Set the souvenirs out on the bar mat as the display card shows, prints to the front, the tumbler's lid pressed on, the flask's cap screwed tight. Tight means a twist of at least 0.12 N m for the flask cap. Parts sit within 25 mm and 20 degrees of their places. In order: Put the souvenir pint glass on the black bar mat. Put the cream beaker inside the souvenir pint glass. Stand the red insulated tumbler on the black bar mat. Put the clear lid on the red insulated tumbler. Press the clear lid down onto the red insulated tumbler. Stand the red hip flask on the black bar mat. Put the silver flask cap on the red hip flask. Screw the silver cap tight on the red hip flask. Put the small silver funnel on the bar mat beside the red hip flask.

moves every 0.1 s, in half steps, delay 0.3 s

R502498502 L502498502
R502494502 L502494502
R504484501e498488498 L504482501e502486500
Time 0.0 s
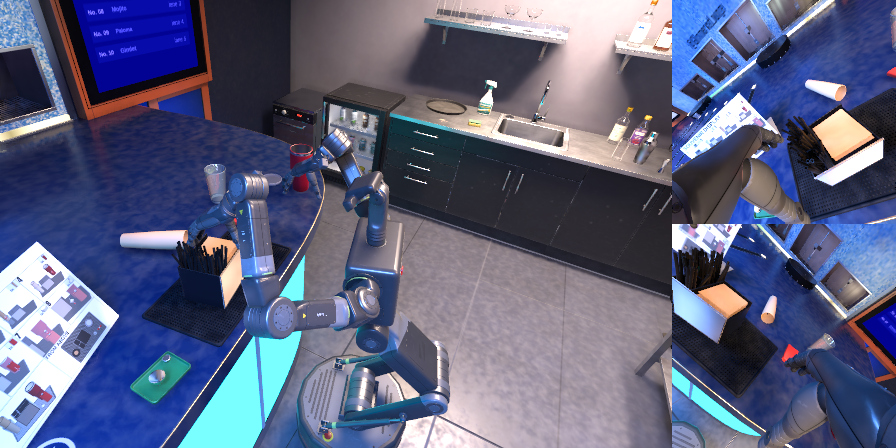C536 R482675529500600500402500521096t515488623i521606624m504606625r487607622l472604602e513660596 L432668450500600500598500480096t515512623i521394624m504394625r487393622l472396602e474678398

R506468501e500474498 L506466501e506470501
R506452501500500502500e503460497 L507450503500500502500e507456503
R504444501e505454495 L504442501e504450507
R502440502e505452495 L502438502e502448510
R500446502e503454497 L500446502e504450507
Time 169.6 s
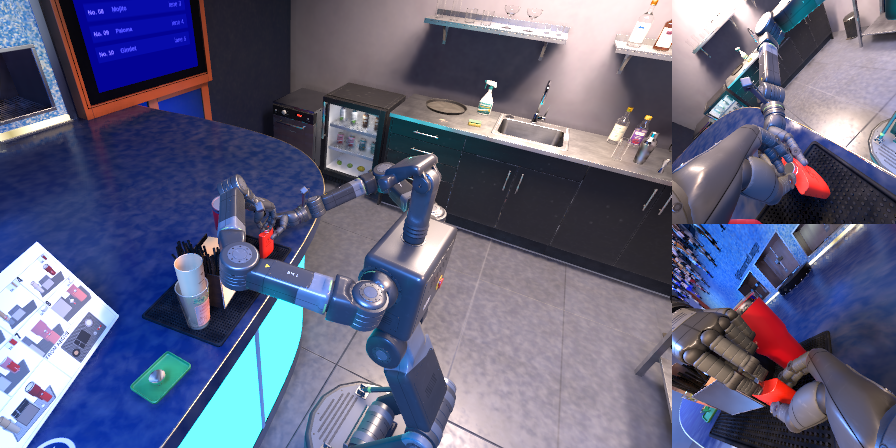C536 R454718522469520407406512534015t516529624i524559625m507560625r490543555l478542551e562685583 L451706519500600501435501424010t517465624i523437625m506444622r490457556l478458551e450668428

L503502495498518500500t498480492i498518493m500504497
L503502495500530500500t499478491i498519492m500505497
L503502495500536500500t499476490i498520492m500506497
L505502495500536500500t499475490i496522492m500507497
L505502497498528500500
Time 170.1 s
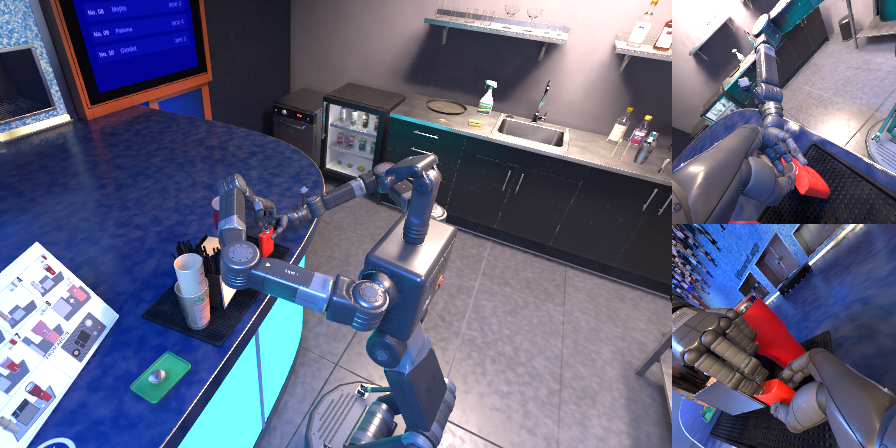C536 R454717522469520407406511534015t515529624i523559625m504561625r490543555l478542551e562685583 L451706519501600501431501427010t516465623i523437625m505444622r490457556l478458551e451668429

L505502495498518500500
Lt501478492i499518494m501504498
Lt500481493i499516494m501502499
Lt500483494i499515494m501501499
Lt502488496i498513495m501499500
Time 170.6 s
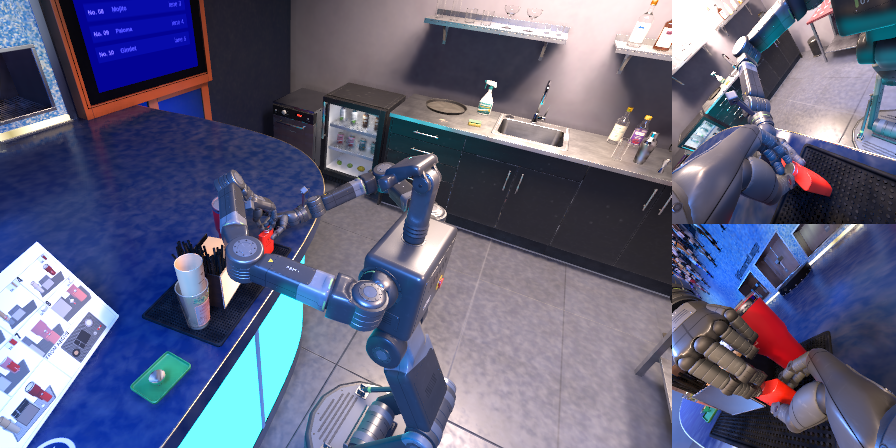C536 R454717522469520407406511533015t515529624i523558625m504560625r490543555l478542551e562685583 L452706519501600501417501445008t514465623i522438626m505447622r490457556l478458551e452670436

Lt503494498i499507498m500499500
Rt506541480 Lt502501501i500499501m500500501
Lt502502501i500498501m500499501
Lt502502500i500498500m500497501
Lt502502500i500498500
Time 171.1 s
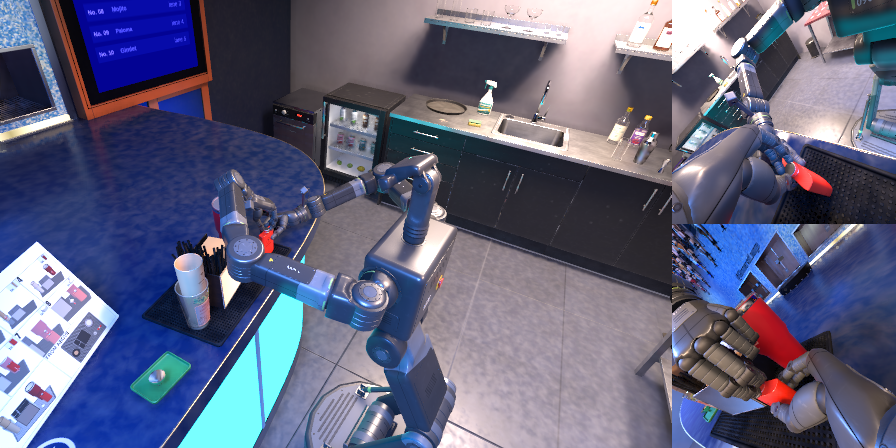C536 R454717522469520407406511533015t515529624i523558625m504561625r490543555l478542551e562685583 L452706519501600501416501445006t510464623i524438625m506447621r490457556l478458551e453670437

Lt502503500i500498500m500495501
L503500495t503510500i500493499m500486502r500502504l500501503
L503500495t503512500i500492499m501479503r500501504
Lt502510501i500494500m501477504r500502507l501502506
Lt501505501i500498500m501490502
Lm500500501r500500503l500500503
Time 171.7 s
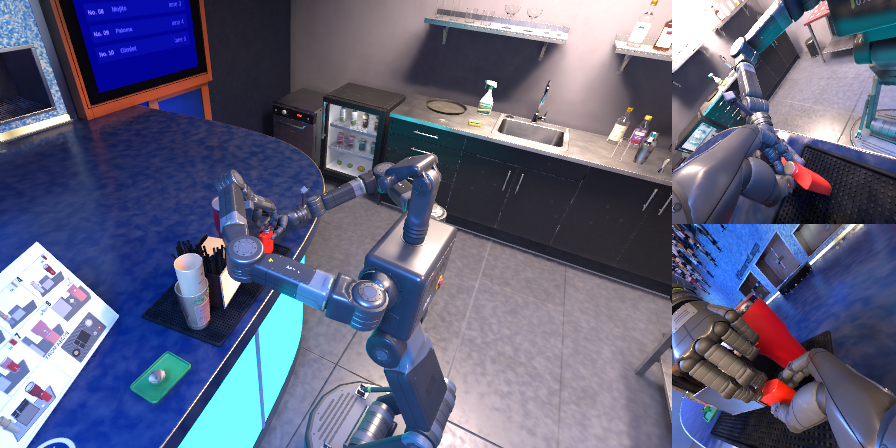C536 R454717522469520407406511533015t515529624i523558625m504561625r490543555l478542551e562685583 L452706519500600501416501445016t512469623i524433626m505443621r490457556l478459551e453670436

Lm500505500r500500502l500500502
L502496498r500500502l500500502
L502492498
L503488497r500500502
L505486497r500501501
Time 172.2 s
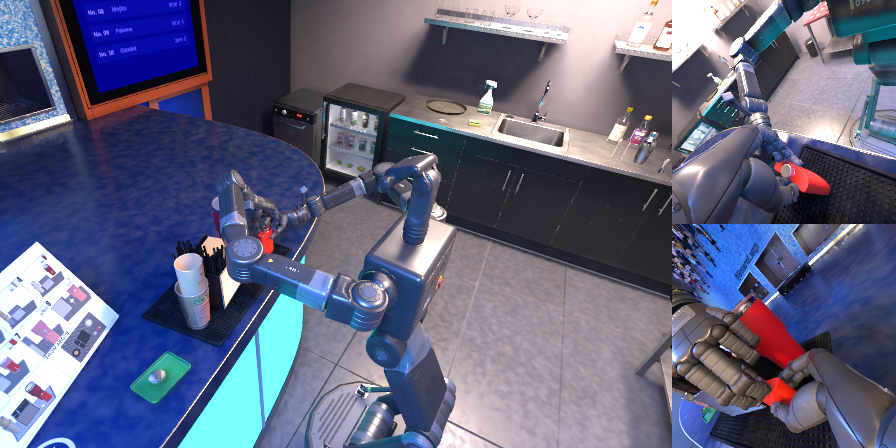C536 R453717522469520407407512534015t515529624i523559625m504561625r490543555l478542551e562685583 L452706518501600500416501446037t514479624i524428625m506426625r490459563l478460558e453670436

L505488497500490500500
Rt504541480i497482492 L502492498500472500500e493490471
L500496498500448500500e488484449
L502498498500424500500
L502498498500408500500
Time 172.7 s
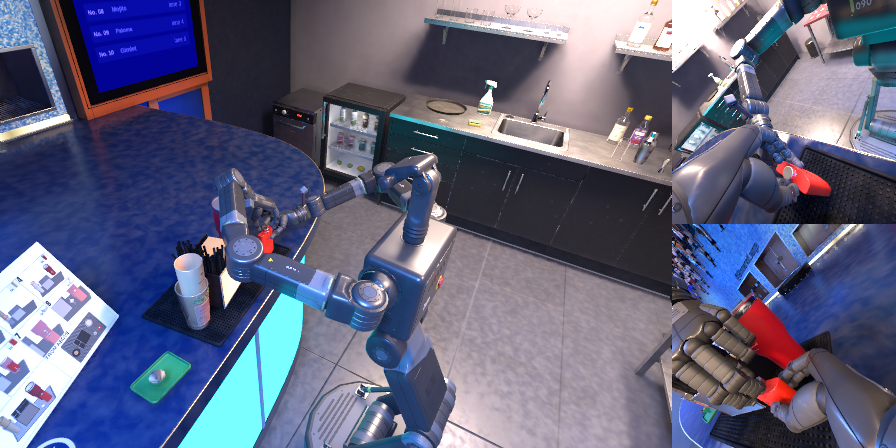C536 R453717522469520407407512534015t515529624i523559625m504561625r490543555l478542551e562685583 L452704518501600500417501444036t514479624i524428625m506428625r490460566l478460559e452669436

L503498497502402500500e498456429
L502498500502402500500
L504498499502402500500
L502496500500412500500
L502496498500428500500
